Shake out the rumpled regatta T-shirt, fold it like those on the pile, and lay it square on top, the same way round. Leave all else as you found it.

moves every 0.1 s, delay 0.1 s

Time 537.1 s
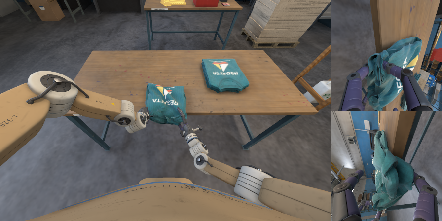C554 R517659353467515593504599485107t500438646i500561647e563606255 L471651355507568573501427568003t500494643i500475645e425558302 E500554

Rt500503500i500495500
Ri500495500
Rt500503500i500495500
Rt500503500i500495500
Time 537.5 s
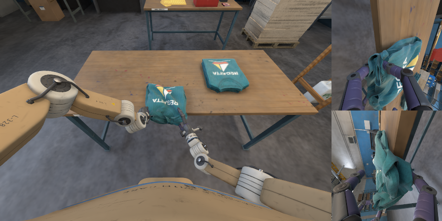C554 R517659353467515593504599486098t500441646i500556647e563606255 L471651355507568573501427568003t500494643i500475645e426558302 E500554

Rt500503500i500495500
Rt500503500i500495500
Rt500503500i500495500
Rt500504500i500495500
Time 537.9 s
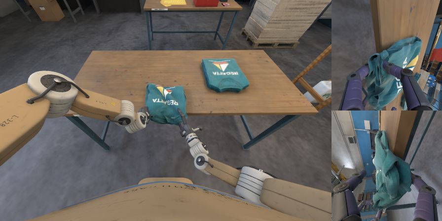C554 R517659353467515593504599486089t500445646i500550646e563606255 L471651355507568573501427568003t500494643i500475645e426558302 E500554

Rt500504500i500495500
Rt500504500i500495500
Rt500504500i500495500
Rt500498500i500495500
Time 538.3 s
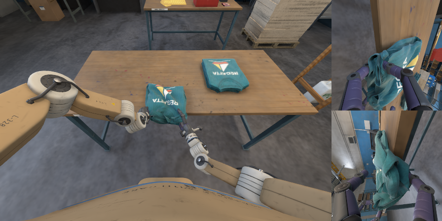C554 R517659353467515593504599486079t500450646i500545646e563606255 L471651355507568573501427568003t500494643i500475645e426558302 E500554

Ri500495500
Ri500495500
Ri500495500
Ri500495500
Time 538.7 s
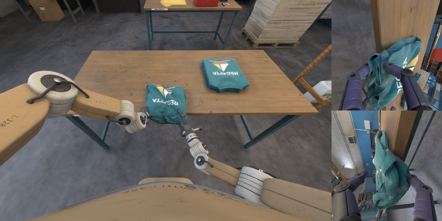C554 R517659353467515593504599486076t500447646i500540646e563606255 L471651355507568573501427568003t500494643i500475645e426558302 E500554

Ri500495500
Ri500495500
Ri500495500
Ri500495500
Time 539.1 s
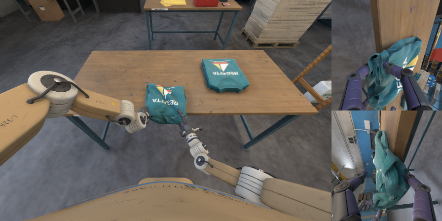C554 R517659353467515593504599486071t500447646i500534647e563606255 L471651355507568573501427568003t500494643i500475645e426558302 E500554

Ri500495500
Ri500495500
Ri500495500
Ri500495500
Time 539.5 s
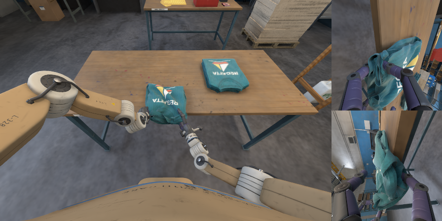C554 R517659353467515593504599486066t500447646i500529647e563606255 L471651355507568573501427568003t500494643i500475645e426558302 E500554

Ri500495500
Ri500495500
Ri500495500
Ri500495500
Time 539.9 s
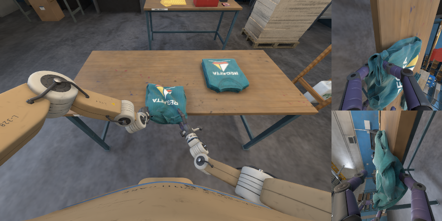C554 R517659353467515593504599486061t500447646i500524647e563606255 L471651355507568573501427568003t500494643i500475645e426558302 E500554

Ri500495500
Ri500495500
Ri500495500
Ri500495500
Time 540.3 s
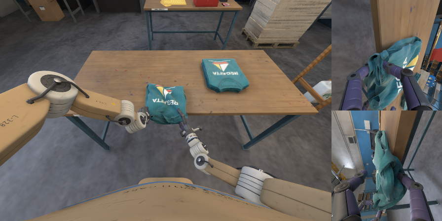C554 R517659353467515593504599486055t500447646i500518647e563606255 L471651355507568573501427568003t500494643i500475645e426558302 E500554

Ri500495500
Ri500495500
Ri500495500
Ri500494500
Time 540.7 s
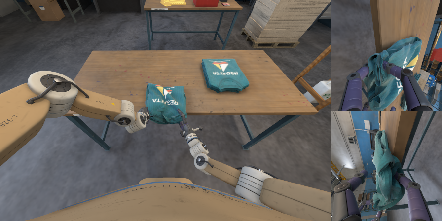C554 R517659353467515593504599486050t500447646i500513647e563606255 L471651355507568573501427568003t500494643i500475645e426558302 E500554

Ri500494500
Ri500494500
Ri500494499
Ri500494499
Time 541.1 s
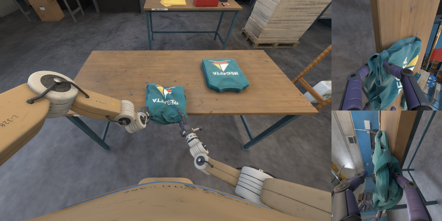C554 R517659353467515593504599486044t500447646i500507647e563606255 L471651355507568573501427568003t500494643i500475645e426558302 E500554

Ri500494500
Ri500495500
Rt500509500i500495498
Rt500508500i500498500
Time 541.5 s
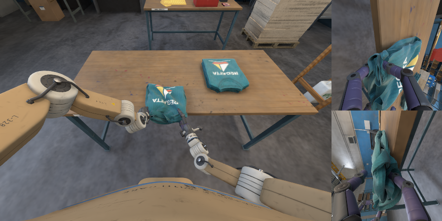C554 R517659353467515593504599486036t500448646i500501647e563606255 L471651355507568573501427568003t500494643i500475645e426558302 E500554

Rt500508500i500499500
Rt500506500
Rt500505500
Rt500505500
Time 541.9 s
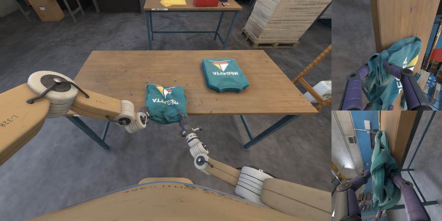C554 R517659353467515593504599486026t500458646i500500647e563606255 L471651355507568573501427568003t500494643i500475645e426558302 E500554

Rt500505500
Rt500505500
Rt500505500
Rt500505500
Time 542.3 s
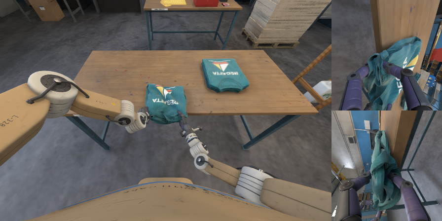C554 R517659353467515593504599486020t500464646i500500647e563606255 L471651355507568573501427568003t500494643i500475645e426558302 E500554

Rt500505500
Rt500505500
R498500499t500505500
R497502499t500505500
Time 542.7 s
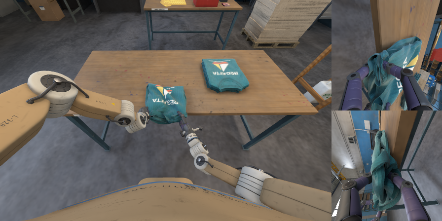C554 R517659353467515593504599486014t500470646i500500647e562606255 L471651355507568573501427568003t500494643i500475645e425558302 E500554

R497501499t500505500
Rt500505500
R500498499t500505500
Rt500505500
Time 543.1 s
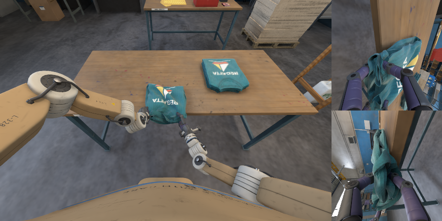C554 R516660353467515593504599486008t500475646i500500647e560606256 L471651355507568573501427568003t500494643i500475645e426558302 E500554

Rt500505500
Rt500506500
Rt500506500
Rt500506500
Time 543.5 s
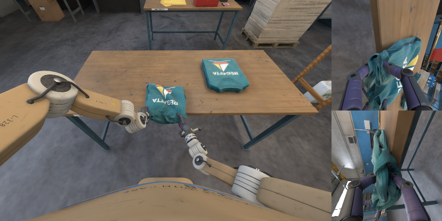C554 R516660353467515593504599486005t500480647i500502647e560606256 L471651355507568573501427568003t500494643i500475645e426558302 E500554

Rt500507499
Rt500508499
Rt500504498i500496498
Rt500513494i500481490
Rt500522489i500469480
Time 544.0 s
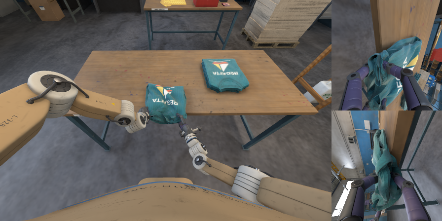C554 R516660353467515593504599486003t500483647i500503647e560606256 L471651355507568573501427568003t500494643i500475645e426558302 E500554

Rt500528486i500463474
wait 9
R501491500498501500500 L500494499
R502484501495501499500 L501489500501501501500e495499500
R503477500492501497500e538502494 L501484501502502502500e492498500
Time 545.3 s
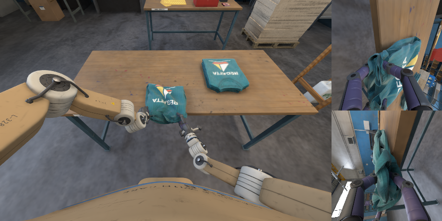C554 R517658353468518593505598482002t500483647i500502647e566607255 L471649355507568573502427568003t500494643i500475645e425558302 E500554

R502472499490501497500 L500481501502502503500e494495501
R501468500489501497500 L500478502503502503500
R500467500489501496500 L500476503503502503500
R501469500490501496500 L499475503
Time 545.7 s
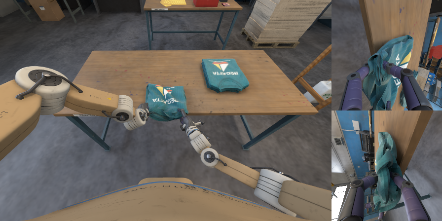C554 R517647353471534589509594467002t500483647i500502647e579606254 L471641356507566575507425565003t500494643i500475645e422554303 E500554

R502470501491501497500 L498474503500501501500
R502470502491502498500 L498473503499500501500
R501469502491502498500 L498472504498500501500
R500468504492501497500 L499471505
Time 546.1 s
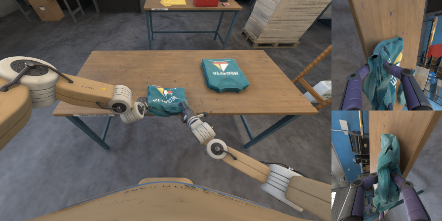C554 R518635354474547585512588455002t500484647i500502647e583604258 L470630358506567574509426566003t500494643i500475645e419548304 E500554

R500469506492501497500 L501470506498500500500
R500469508491502497500e497490523 L500470507
R499470508491502498500e493490522 L500471507
R499474507493501498500e488494516 L499474506499500500500
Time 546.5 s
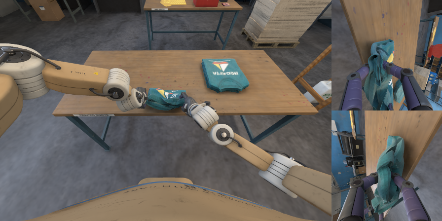C554 R518623356478558579514582444002t500484646i500502647e582600266 L470618361506568573509427568003t500494643i500475645e417541304 E500554

R499479506495501498500e484499509 L499479504
R500488503497501499500e487501504 L499488502499500501500
R500495500
hold
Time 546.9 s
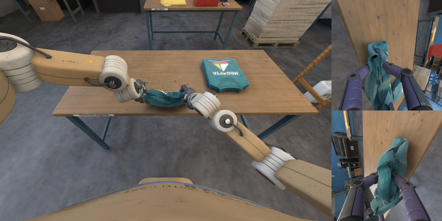C554 R518618358480562576515578440002t500484646i500503647e579600268 L470613363506569572510428569003t500494643i500475645e417537304 E500554

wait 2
L500498498
R499499498
hold
R499499499
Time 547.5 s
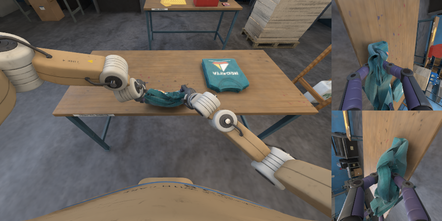C554 R518618358480562576515578440002t500484646i500503647e579600268 L470613363506569572510428569003t500494643i500475645e417537304 E500554

hold
hold
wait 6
R500492503499500500500 L499493502
R501484508498500499500 L499486507499500500500
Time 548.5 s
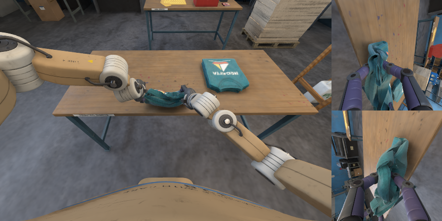C554 R518618359480562576515578439002t500484646i500503647e577600268 L470612363506569572510428569003t500494643i500475645e417537304 E500554

R501477511496501499500 L499478512498499500500
R501473512495502499500 L500472515498499499500
R501470512495502498500 L500470514498500500500
R502468512496501498500 L500469513498500500500
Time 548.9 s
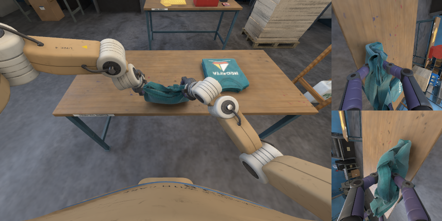C554 R519608364482567572515574434002t500484646i500503647e567598273 L470603369506571570509430571003t500494643i500475645e418531304 E500554

R502468512496501499500 L500470512497500500500
R502467512495502499500 L500469511497500500500
R500467511495502498500 L500469510498500500500
R500468510496502498500 L500470509498500500500e508481497
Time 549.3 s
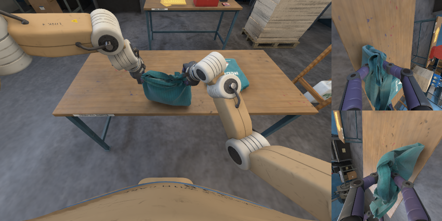C554 R519595369485572567515569429002t500484646i500503648e556590280 L470591374506574567509433573003t500494643i500475645e419524303 E500554

R500467509496502498500 L500468508498500500500e511482498
R500466507496502499500 L501467507498500501500e512484497
R500466505497501499500 L501468505498500500500e513486498
R500466505497501499500 L501467505498500500500e513484496
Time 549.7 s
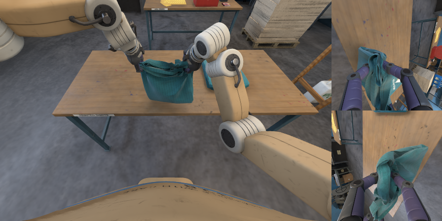C554 R519582373487576563515565425002t500484646i500503648e550580288 L470578378506576564509435576003t500494643i500475645e423516302 E500554

R500467504497502499500 L501468505498500500500
R499466504497502499500 L501467506498499501500
R500467503497501499500 L502466506498500501500
R501468503497501499500i500463473 L503466504498500500500
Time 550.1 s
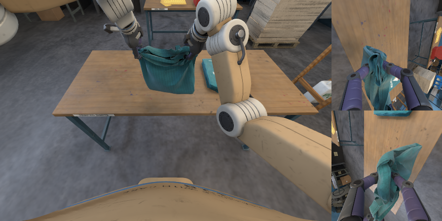C554 R519569375489579560514561422002t500484646i500503648e547568294 L471565381505578562510438578003t500494643i500475645e430510299 E500554

R501472502497501500500 L502470501498500500500
R500479500498501500500 L501478499
R500489499 L500488498
R500495499
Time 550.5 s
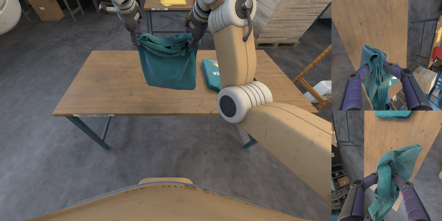C554 R519561376490582557514558420002t500484646i500503648e545559297 L471556382505580560510439579003t500494643i500475645e436505297 E500554

hold
hold
hold
hold
R501499498
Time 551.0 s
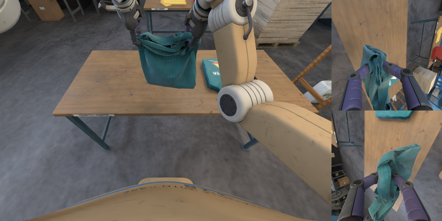C554 R519561376490581557514558420002t500484646i500503648e545559297 L471556382505580560510439579003t500494643i500475645e436505297 E500554

L500500496
R501498498
R501498498
hold
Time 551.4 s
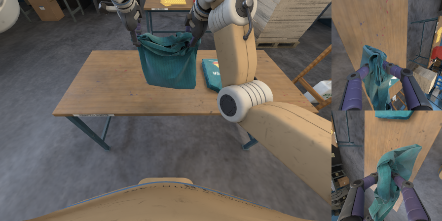C554 R519561376490581557514558420002t500484646i500503648e545559297 L471556381505580560510439579003t500494643i500475645e436505297 E500554

hold
hold
hold
hold
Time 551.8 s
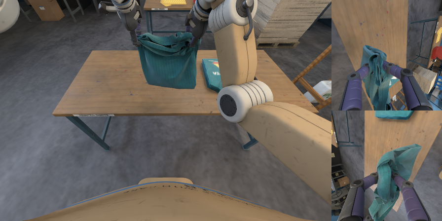C554 R519561376490581557514558420002t500484646i500503648e545560297 L471556381505580560510439579003t500494643i500475645e436505297 E500554

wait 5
B501498500
B505494500
B509489500
B513484500
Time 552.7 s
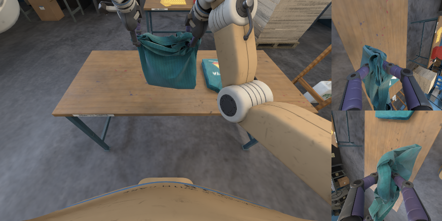C554 R520561376490581557514558420002t500484646i500503648e547559299 L471556382505579561510439579003t500494643i500475645e437506298 E500554

L502499499 B517479500
B521475500
B524470501
B527465501
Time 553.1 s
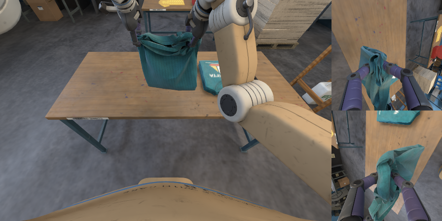C554 R520561376490581557514558420002t500484646i500503648e547559299 L471556382505580560510439579003t500494643i500475645e438506299 E500554

B531462500
B534458500
B536455501
B538452501
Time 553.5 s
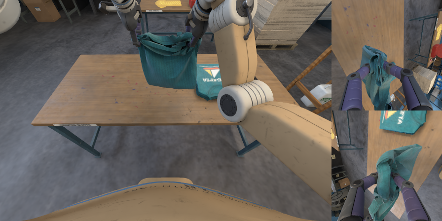C554 R520561376490581557514558420002t500484646i500503648e548559299 L471556382505580560510439579003t500494642i500475645e438506299 E500554

B541450500
B542449500
B544446501
B543446501
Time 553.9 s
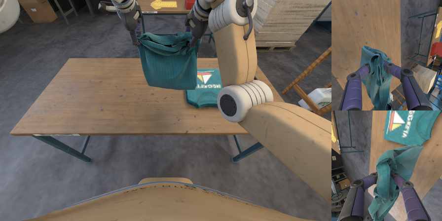C554 R519561376490581557514558420002t500484646i500503648e548559300 L471556382505580560510439579003t500494642i500475645e438506299 E500554

B544445501
B544445500
B543447500
B541449501
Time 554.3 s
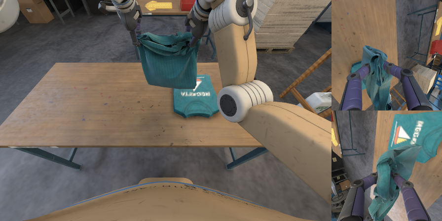C554 R519561376490581557514558420002t500484646i500503648e548559299 L471556381505580560510439579003t500494642i500475645e438505299 E500554

B540450501
B538452501
B536455500
B535457500
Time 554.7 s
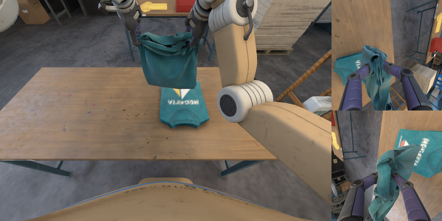C554 R519561376490581557514558420002t500484646i500503648e547560299 L471556381505580560510439579003t500494642i500475645e438505299 E500554

B532461500
B528465501
B524469501
B521474500
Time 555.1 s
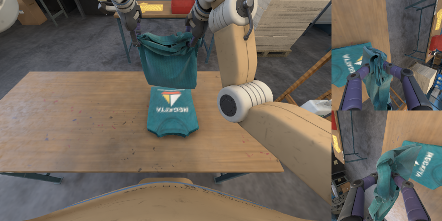C554 R519561375490581557514558420002t500484646i500503648e546560298 L471556381505580560510439579003t500494642i500475645e436505297 E500554

B517479500
B514483500
B510488500
B506493500
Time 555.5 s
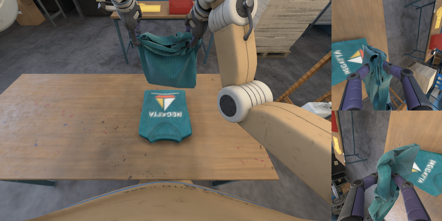C554 R519561375490581557514558420002t500484646i500503648e545560297 L471556381505580560510439579003t500494642i500475645e435505297 E500554

hold
hold
hold
hold
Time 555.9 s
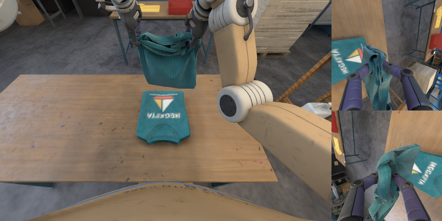C554 R519561375490581557514558420002t500484646i500503648e545560297 L471556381505579561510439579003t500494642i500475645e435505297 E500554

hold
hold
hold
hold
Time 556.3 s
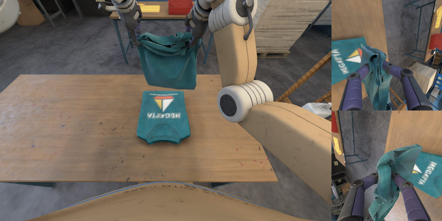C554 R519561376490581557514558420002t500484646i500503648e545559297 L471556381505580560510439579003t500494642i500475645e435505297 E500554

hold
hold
hold
hold
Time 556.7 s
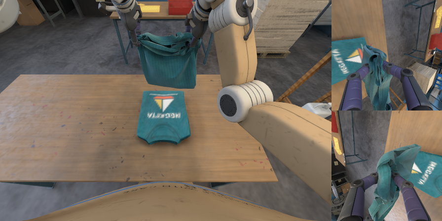C554 R519561376490581557514558420002t500484646i500503648e545560297 L471556381505580560510439579003t500494642i500475645e436505297 E500554

hold
hold
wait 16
R500501502 L499501500
R499505507501500500500 L498504504501500500500
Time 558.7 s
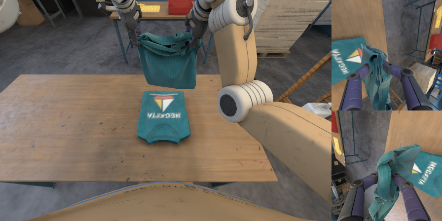C554 R519561376490581557514558420002t500484646i500503648e545559298 L471556382505579560510439579003t500494642i500475645e436506297 E500554

R498508512502501500500 L497506507502501500500
R497510514502501501500 L496506509502501500500
R497511515502500501500 L496507509502500500500
R498512515502500501500 L496508509502500500500
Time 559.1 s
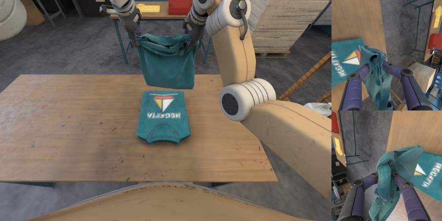C554 R518566383490580559513560421002t500484646i500503648e547559298 L470560386505578562510438578003t500494642i500475645e436508298 E500554

R498512514502500501500e508491505 L496507508502501500500
R497512515503501501500e507491505 L496506508503501500500
R495510515e506487505 L495506508
R496510516502500500500e505485505 L495506509502500500500
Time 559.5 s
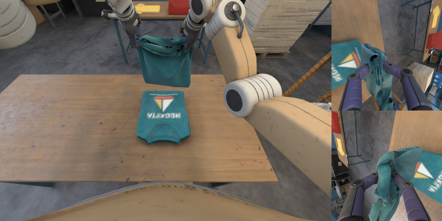C554 R517571390490579561512562422002t500484646i500503648e549556300 L468563391506576564511436576003t500494642i500475645e436512299 E500554

R497507513502500501500e503486504 L496504508502500499500
R498505508502500501500 L497504505
R499501503 L498501501501500500500
hold
